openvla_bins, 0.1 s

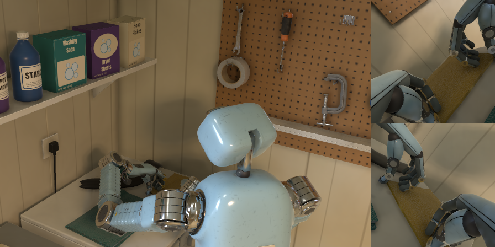R -1 306 1781, -5 88 48, 0 -48 88, 30, tips 16 67 126, 25 113 127, 6 113 127, -11 113 122, -28 116 106. L -134 267 1858, 4 89 45, -80 30 -53, 30, tips 16 -67 126, 25 -113 127, 6 -113 127, -11 -113 122, -28 -115 106. Camera 1836, 5 -92 -39

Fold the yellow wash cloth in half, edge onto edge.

128 128 129 129 128 128 52 128 129 128 128 127 128 128 127 128 128 127 128 128 126 128 128 128 128 129 128 128 52 128 126 128 128 129 128 128 129 128 128 129 128 128 130 128
